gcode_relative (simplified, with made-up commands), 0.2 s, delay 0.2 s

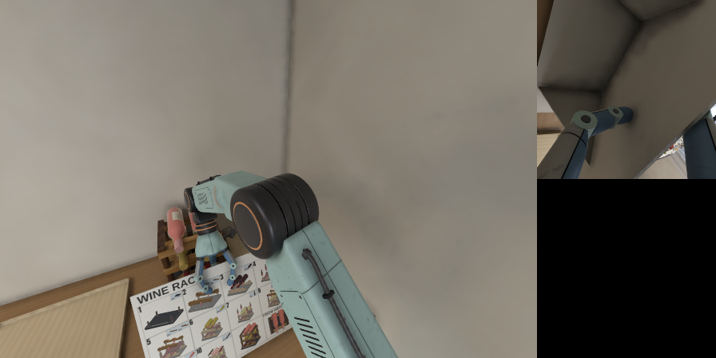R 446 129 226, -50 0 -86, -86 1 50, 26, tips 0 0 142, 28 13 147, -28 13 147. Base. Camera 50 169 743, 80 -41 -44, -45 -89 0

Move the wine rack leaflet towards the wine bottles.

G91 G1 X7.3 Y-0.1 Z-3.8 A0.0 B0.0 C0.0 S26.6
